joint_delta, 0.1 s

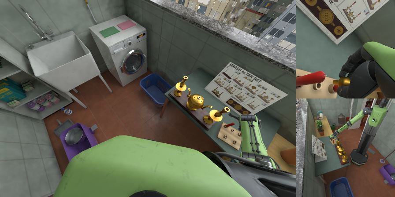R joints 9 41 55 -53 41, 390 -634 151, -30 -24 -93, 63 -77 0, 17, tips 14 30 124, 23 60 125, 4 63 125, -10 43 56. Torso joints 852. Base. Camera 113 11 888, 47 9 -88, 18 -98 0

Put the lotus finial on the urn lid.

R553511491427492485t503529489i497486495m501485493r500500500
